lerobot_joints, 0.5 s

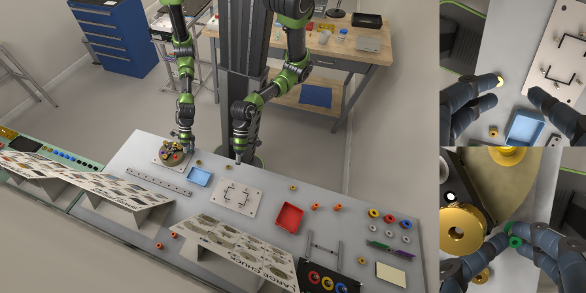R joints -33 -25 102 -16 -40 -155, 313 -91 886, -1 0 -100, -96 -29 1, 3, tips 0 -11 145, 12 7 146, -12 10 147. L joints -17 -34 129 -25 -63 -138, 302 199 1014, -1 0 -100, 94 34 -1, 30, tips 0 24 145, 12 -23 146, -12 -22 147. Torso joints 838. Base. Camera 762 405 1808, -48 -32 -81, -50 86 -4
{"right_j1.pos": -33.0, "right_j2.pos": -25.2, "right_j3.pos": 102.1, "right_j4.pos": -15.8, "right_j5.pos": -39.6, "right_j6.pos": -154.9, "right_grip.pos": 2, "right_thumb_x.pos": 0.0, "right_thumb_y.pos": -11.5, "right_thumb_z.pos": 145.4, "right_index_x.pos": 11.5, "right_index_y.pos": 7.4, "right_index_z.pos": 146.2, "right_middle_x.pos": -11.5, "right_middle_y.pos": 9.8, "right_middle_z.pos": 146.9, "left_j1.pos": -16.6, "left_j2.pos": -34.2, "left_j3.pos": 128.6, "left_j4.pos": -25.4, "left_j5.pos": -63.4, "left_j6.pos": -138.4, "left_grip.pos": 23, "left_thumb_x.pos": 0.0, "left_thumb_y.pos": 24.0, "left_thumb_z.pos": 145.4, "left_index_x.pos": 11.5, "left_index_y.pos": -23.0, "left_index_z.pos": 146.4, "left_middle_x.pos": -11.5, "left_middle_y.pos": -22.4, "left_middle_z.pos": 146.6, "t1.pos": 838.2, "forward.pos": 0.0, "left.pos": 0.0, "turn_left.pos": 0.0}

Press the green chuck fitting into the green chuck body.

{"right_j1.pos": -33.1, "right_j2.pos": -25.1, "right_j3.pos": 101.6, "right_j4.pos": -16.0, "right_j5.pos": -39.3, "right_j6.pos": -154.5, "right_grip.pos": 0, "right_thumb_x.pos": 0.0, "right_thumb_y.pos": -8.2, "right_thumb_z.pos": 144.4, "right_index_x.pos": 11.5, "right_index_y.pos": 6.2, "right_index_z.pos": 145.7, "right_middle_x.pos": -11.5, "right_middle_y.pos": 6.0, "right_middle_z.pos": 144.8, "left_j1.pos": -16.5, "left_j2.pos": -34.2, "left_j3.pos": 128.6, "left_j4.pos": -25.4, "left_j5.pos": -63.4, "left_j6.pos": -138.4, "left_grip.pos": 24, "left_thumb_x.pos": 0.0, "left_thumb_y.pos": 24.4, "left_thumb_z.pos": 145.3, "left_index_x.pos": 11.5, "left_index_y.pos": -23.2, "left_index_z.pos": 146.4, "left_middle_x.pos": -11.5, "left_middle_y.pos": -22.7, "left_middle_z.pos": 146.6, "t1.pos": 838.2, "forward.pos": -0.1, "left.pos": 0.1, "turn_left.pos": 0.0}
